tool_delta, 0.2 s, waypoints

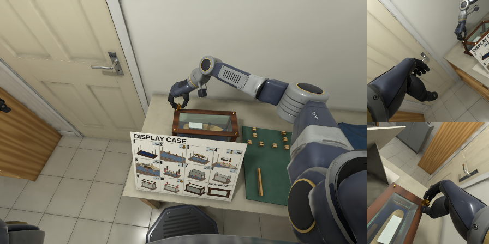R -19 577 471, -3 100 -4, -100 -3 7, 17, tips 15 30 125, 24 62 125, 6 63 126, -10 43 56, -22 42 51. L -457 318 208, 8 98 19, -36 21 -91, 66, tips 15 -6 125, 21 -87 125, 4 -87 125, -12 -88 122, -27 -89 109. Base. Head -9 56. Camera 1577, 0 84 55, 100 0 0

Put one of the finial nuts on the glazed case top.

R497509508499499500485t502510497i499495499m500494498r500500500l501499501 L501500500t500500500i500500500m500500500r500500500l500499500 B500500500
